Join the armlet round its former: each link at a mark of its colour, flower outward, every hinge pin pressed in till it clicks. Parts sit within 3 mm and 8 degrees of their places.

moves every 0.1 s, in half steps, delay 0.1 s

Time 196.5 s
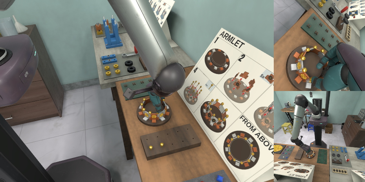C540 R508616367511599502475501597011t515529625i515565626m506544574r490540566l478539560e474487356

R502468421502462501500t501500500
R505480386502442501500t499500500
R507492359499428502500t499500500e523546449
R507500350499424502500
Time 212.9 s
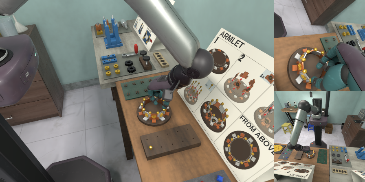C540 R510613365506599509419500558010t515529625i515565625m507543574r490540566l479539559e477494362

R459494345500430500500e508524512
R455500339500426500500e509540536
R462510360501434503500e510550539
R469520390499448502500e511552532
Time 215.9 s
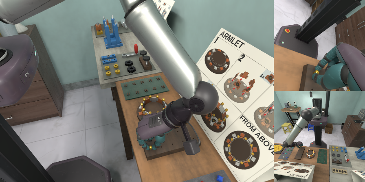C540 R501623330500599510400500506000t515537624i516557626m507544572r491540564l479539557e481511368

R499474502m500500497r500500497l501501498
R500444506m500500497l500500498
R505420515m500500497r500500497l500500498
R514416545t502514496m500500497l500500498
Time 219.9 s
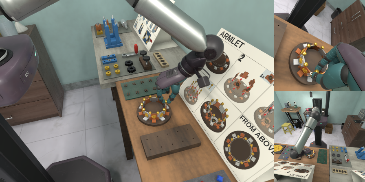C540 R518616373501599510400500506000t518538624i516557626m507545563r490543556l478542551e476513385

Rt500503499i501496499
Rt500499500i500501500
R498500499t501497500i500503500
Rt500495500i499505500
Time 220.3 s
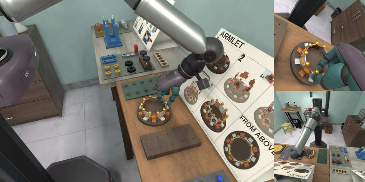C540 R518617373501599510400500506001t517536624i516559626m507545563r490543556l478542551e476514384

Rt499492500i499507500m500499505r500498504l501498502
Rt498494500i499504500m500499504l501497503
Rm500499507r500498507l500498505
Rr500500504
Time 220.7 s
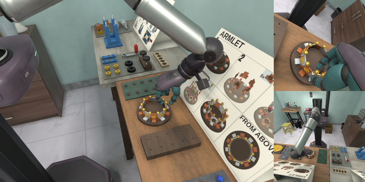C540 R518617373501599510400500506011t516529624i515565626m507544567r490541559l479539554e476514384

Rt499500500m499501504r500500504l500500502
Rm499500502l501500502
R499494497m500500502r500500502
R498490499m500500502r500500502l500500502
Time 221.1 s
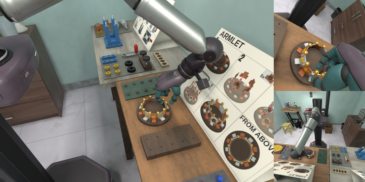C540 R518617373501599510400500506011t515529624i515565626m506544572r490541564l479539557e476514384

R496482499m500500502l500500502
R491478501502500501500m500500502r500499501
R483478500
R478480500
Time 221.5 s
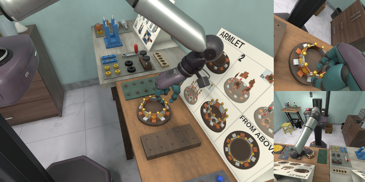C540 R517615373501599511400500506011t515529624i515565626m506543574r490540566l479539560e475511385

R477486499e491476507
R478492500e494482504
R485500500e497492501
R492506499
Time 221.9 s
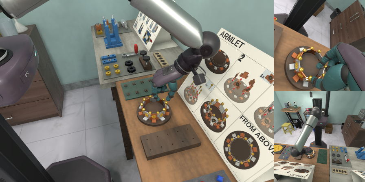C540 R514613374501599511400500506011t515529624i515565626m506543574r490540566l479539560e474507386

R496510499
R497514497
R499516497
R498518499
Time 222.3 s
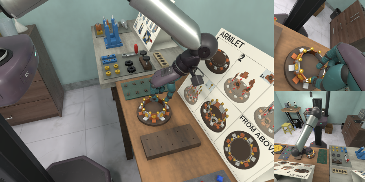C540 R513614374501599511400500506011t515529624i515565626m506543574r490540566l479539560e474508386

R498522499
R498522499
R496520499
Rt502499500
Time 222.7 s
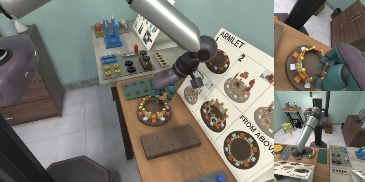C540 R513617374501599511400500506010t514529624i515565626m506543574r490540566l479539560e475510386

hold
Rt502499501
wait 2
R496500499t503499501
R497488497499502502500t503493501i500505500
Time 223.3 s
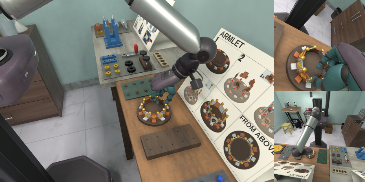C540 R513617374501599511400501506010t514529624i515565626m506543574r490540566l479539560e475510386

R497458492499512502500t503491501i500506500
R495424485497526501500t502493500i500504499
R492394471496554500500t499486499i500513499
R491382458495580502500t498498499i500504500
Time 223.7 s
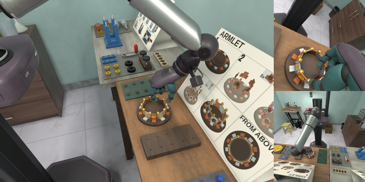C540 R513610372501600510401500514021t517521625i515570625m506544574r490540566l479539560e473503385

R490390444494604504500t498489499i500513500
R489406435493618506500t499481500i500520500
R488436433493626508500t500474499i500526498
R488462433494626509500t500480498
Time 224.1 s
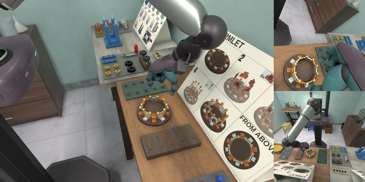C540 R512593364504600504424500566050t515503625i515592626m506544574r490540566l479539560e470488378

R490482440497616507500i500509498
R491492447497600507500
R492496460498572506500t500499500
R495498474499546504500
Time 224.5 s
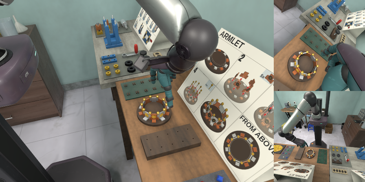C540 R510590354500600500478500598072t515488623i515605623m506544574r490540566l479539560e469483372

hold
hold
hold
hold
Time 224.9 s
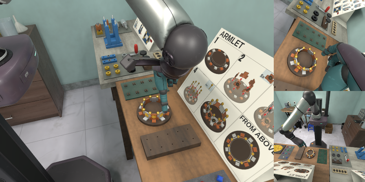C540 R510590352499600500492500600072t515488623i515605623m506544574r490540566l479539560e468482372

hold
hold
hold
hold
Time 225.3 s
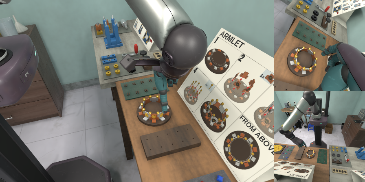C540 R510590352499600500492500600072t515488623i515605623m506544574r490540566l479539560e468482372

hold
hold
hold
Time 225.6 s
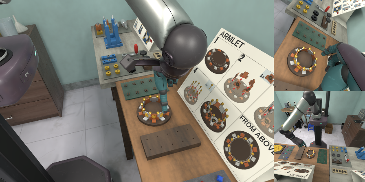C540 R510590352499600500492500600072t515488623i515605623m506544574r490540566l479539560e468482372

hold
hold
hold
hold
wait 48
done
